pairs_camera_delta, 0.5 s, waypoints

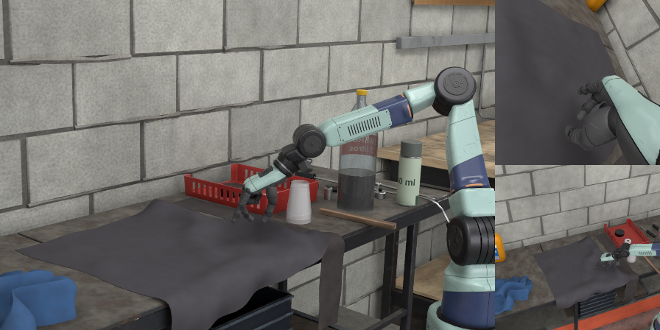R 21 134 1910, -11 95 30, -98 -5 -20, 39, tips 15 27 124, 21 104 125, 4 57 125, -10 40 66, -21 39 59. Camera 1524, 2 -98 -22

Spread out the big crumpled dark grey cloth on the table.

position x=-156 y=-23 z=-20 rotation rx=-3.1 ry=+12.5 rz=+1.1 grip=-1 thumb thumb_x=+0 thumb_y=+0 thumb_z=+0 index index_x=+0 index_y=+0 index_z=+0 middle middle_x=+0 middle_y=+0 middle_z=+0 ring ring_x=+0 ring_y=+0 ring_z=+0 little little_x=+0 little_y=+0 little_z=+0
